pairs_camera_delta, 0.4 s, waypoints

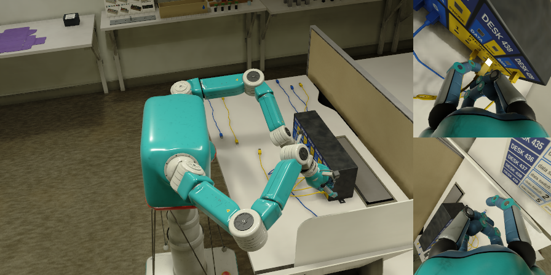R 422 175 1418, 69 56 46, -72 60 35, 0, tips 0 17 97, 19 0 123, 0 -16 70, -18 0 123. L 437 111 1825, 65 55 53, 74 -62 -26, 0, tips 0 -18 96, 12 0 121, 0 16 68, -11 0 120. Base. Camera 2014, -7 -81 -58

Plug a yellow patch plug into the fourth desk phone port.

R: position x=+0 y=+0 z=+0 rotation rx=-0.1 ry=+0.1 rz=+0.9 thumb thumb_x=+0 thumb_y=+7 thumb_z=-11 index index_x=+0 index_y=+0 index_z=+0 middle middle_x=+0 middle_y=-1 middle_z=+8 ring ring_x=+0 ring_y=+0 ring_z=+0 | L: position x=+7 y=+0 z=+3 rotation rx=-0.2 ry=+0.0 rz=-0.2 thumb thumb_x=+0 thumb_y=-6 thumb_z=-12 index index_x=-13 index_y=+0 index_z=-7 middle middle_x=+0 middle_y=+0 middle_z=+8 ring ring_x=+13 ring_y=+0 ring_z=-7 | base forward=+0 left=+0 turn_left=+0.0
